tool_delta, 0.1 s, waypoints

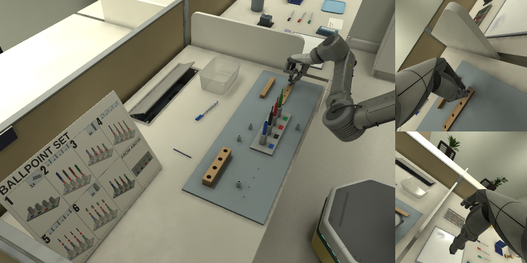R 478 447 1380, 0 100 0, -89 0 46, 104, tips 9 -10 133, 25 112 135, 7 113 135, -11 113 131. L 401 818 1183, -20 98 -8, 67 8 -73, 0, tips 17 -39 135, 18 -57 136, 7 -47 80, -11 -44 71. Base. Camera 865, 0 69 73, 100 -1 0

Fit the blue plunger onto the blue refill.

R500500500500500500500 L492498472501499500500t501494498i500503498m500500496r500500497 B500500500
